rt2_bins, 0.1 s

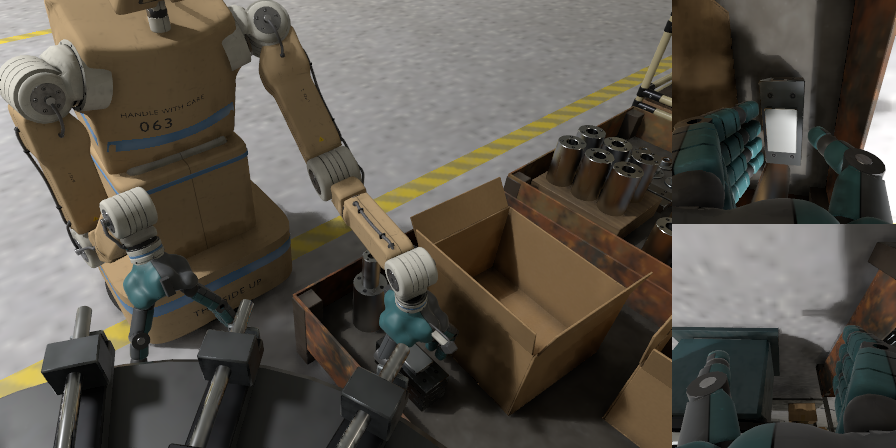R 551 -202 369, 47 0 -88, 0 100 0, 156, tips 0 -96 181, 43 93 184, 14 93 184, -14 93 184, -43 93 184. L 762 192 245, 1 13 -99, -1 -99 -13, 69, tips 0 49 180, 43 -45 184, 14 -45 184, -14 -45 184, -43 -45 184. Camera 1175 -322 1167, -60 45 -66, 60 80 0

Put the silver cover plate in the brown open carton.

0 128 128 128 128 128 128 0 128 128 128 128 128 128 128 128 128 128 128 128 128 128 128 128 128 127 128 128 128 144 128 128 128 128 128 128 128 128 128 128 128 128 128 128 128
